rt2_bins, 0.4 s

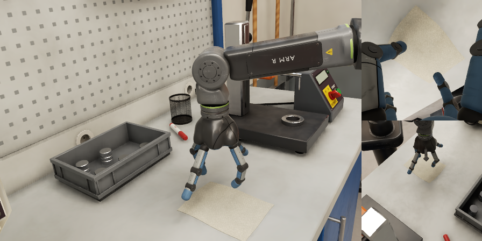R 255 -387 73, 0 0 -100, -64 77 0, 72, tips 0 -44 147, 110 0 133, 0 44 146, -110 0 133. Camera 384 225 474, -8 -92 -38, -99 13 -9

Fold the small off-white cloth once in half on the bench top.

0 124 143 108 128 128 128 176 128 137 128 128 128 128 128 118 128 128 128 128
